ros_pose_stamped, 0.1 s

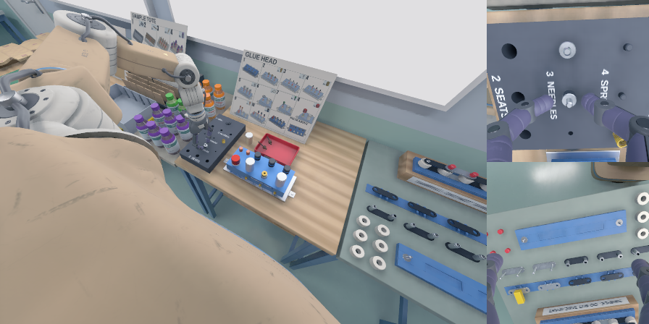R 452 -431 276, 0 0 -100, 0 100 0, 126, tips 0 -74 146, 0 74 147. L 300 505 21, -1 0 -100, 97 23 -1, 28, tips 0 22 146, 0 -22 147. Base. Head 44 55. Camera 68 52 579, 41 40 -82, 70 -72 0
right_pose: {position: {x: 0.4517, y: -0.4311, z: 0.2755}, orientation: {x: 0.000, y: -1.000, z: 0.000, w: 0.001}}
right_gripper: {position: 0.1261}
right_thumb: {thumb_x: 0.0000, thumb_y: -0.0744, thumb_z: 0.1461}
right_index: {index_x: 0.0000, index_y: 0.0736, index_z: 0.1467}
left_pose: {position: {x: 0.2998, y: 0.5055, z: 0.0212}, orientation: {x: -0.622, y: -0.783, z: 0.002, w: 0.002}}
left_gripper: {position: 0.0276}
left_thumb: {thumb_x: 0.0000, thumb_y: 0.0219, thumb_z: 0.1456}
left_index: {index_x: 0.0000, index_y: -0.0223, index_z: 0.1468}
base: {forward: 0.0000, left: 0.0000, turn_left: 0.000}
head: {pan: 0.769, tilt: 0.961}

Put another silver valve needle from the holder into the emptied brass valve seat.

right_pose: {position: {x: 0.4519, y: -0.4312, z: 0.2752}, orientation: {x: 0.000, y: -1.000, z: 0.000, w: 0.001}}
left_pose: {position: {x: 0.2995, y: 0.5049, z: 0.0166}, orientation: {x: -0.621, y: -0.783, z: 0.001, w: 0.001}}
left_gripper: {position: 0.0277}
left_thumb: {thumb_x: 0.0000, thumb_y: 0.0222, thumb_z: 0.1457}
left_index: {index_x: 0.0000, index_y: -0.0222, index_z: 0.1460}
